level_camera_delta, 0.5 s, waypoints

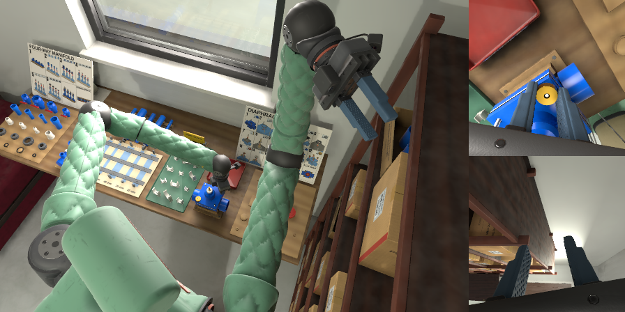R 215 391 314, 41 13 -90, 19 -98 -5, 40. L -49 1369 710, 0 100 0, 35 0 -94, 24. Base. Camera 1482, 1 84 55, 100 -1 0

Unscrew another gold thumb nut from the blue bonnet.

R500500500499499501500 L500500500500380500492 B500500500
